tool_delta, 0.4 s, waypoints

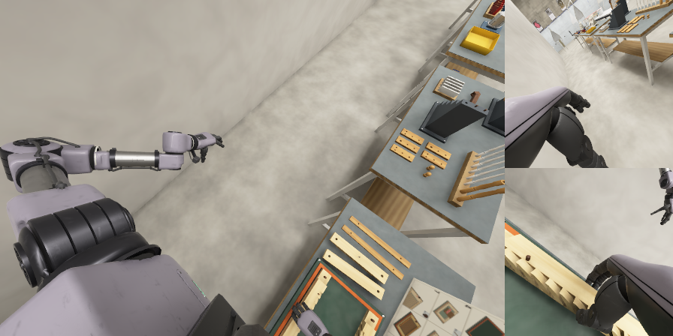R 209 920 -301, 2 100 1, -75 1 66, 39, tips 15 21 124, 23 74 125, 5 75 125, -13 75 121, -33 69 110. L -188 695 384, 0 100 0, -67 0 -74, 96, tips 15 12 123, 26 -105 124, 5 -106 125, -16 -106 122, -40 -102 103. Base. Camera 954, 0 92 40, 100 0 0

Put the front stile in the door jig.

R500501507500503500485t504534488i498480495m500490497r500495499l500500500 L500500500 B500500500
